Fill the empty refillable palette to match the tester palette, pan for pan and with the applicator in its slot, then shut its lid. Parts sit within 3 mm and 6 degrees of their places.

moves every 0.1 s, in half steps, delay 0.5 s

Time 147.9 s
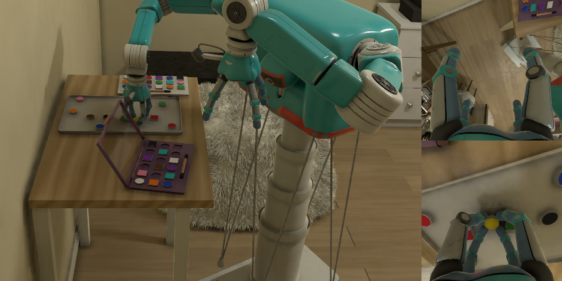C532 R456726646500600500443500582024t500482624i519500623m500519623r481500623e469649713 L523641511500600500446500584126t500573623i573500623m500427623r427500623e582619483

R552478448m500496499
R559488428500498500500e474526443
R555492414500496500500
R548494402500496500500
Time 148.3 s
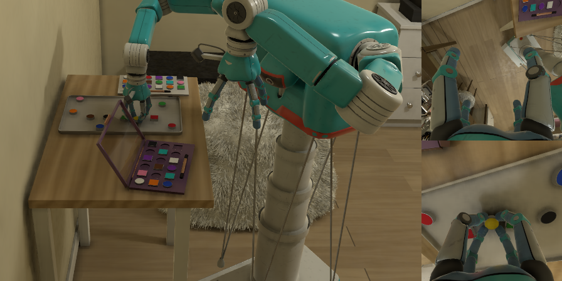C532 R457724645501600500443500582022t500482623i518500623m500518623r482500623e468648713 L523641511500600500446500584126t500573623i573500623m500427623r427500623e582619483

R537496394500496500500
R527496389
R519498389500498500500
R513498389500496500500
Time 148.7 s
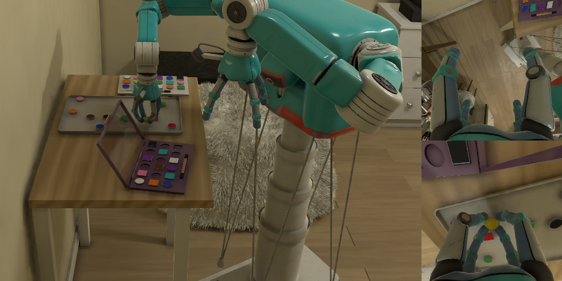C532 R468720633500600500442500581023t500482623i518500623m500518623r482500623e464653702 L523641511500600500446500584126t500573623i573500623m500427623r427500623e582619483

R507496390e504506387
R503496389498496501500
R501498392498496501500
R503504404
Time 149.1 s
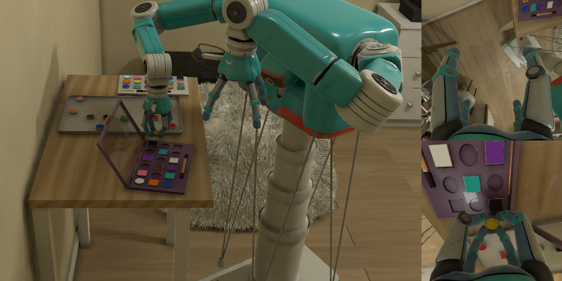C532 R475720610500600500440500580022t500482623i518500623m500518623r482500623e461661678 L523641511500600500446500584126t500573623i573500623m500427623r427500623e582619483

R503512422499498502500
R503516449499498502500
R502514477
R501510496
